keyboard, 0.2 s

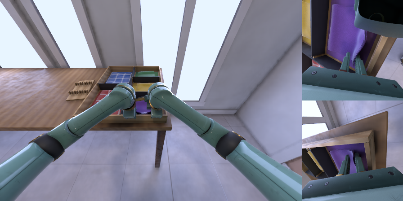R 20 415 374, -5 89 45, -2 44 -90, 16. L -91 416 372, 5 89 45, 3 45 -89, 16. Base. Head 0 42. Camera 447, 0 67 74, 100 0 0

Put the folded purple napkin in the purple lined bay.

R> r2 s1 L> r2 s1
